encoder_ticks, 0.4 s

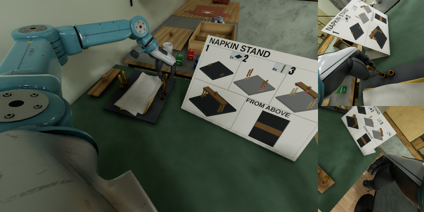R joints 51 46 -16 124 69 -96 7, 475 -228 167, 0 0 -100, 76 65 0, 30, tips 15 25 124, 21 69 126, 4 70 125. L joints 84 83 -75 89 112 -58 -42, 503 461 102, 0 -1 -100, -77 64 0, 2, tips 15 -38 124, 21 -57 126, 4 -52 125. Torso joints 227. Base. Head 52 46. Camera 152 63 482, 43 55 -72, 78 -62 0
2632,2568,1864,3462,2836,951,2133,30,15,25,124,21,69,126,4,70,125,3003,2994,1189,3055,3324,1390,1571,2,15,-38,124,21,-57,126,4,-52,125,227,0,0,2048,2634,2569

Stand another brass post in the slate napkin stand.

2632,2568,1864,3462,2836,951,2133,30,15,24,124,21,69,125,4,70,125,2999,2994,1187,3054,3324,1396,1568,0,17,-47,121,21,-49,122,4,-50,124,227,0,0,2048,2634,2569
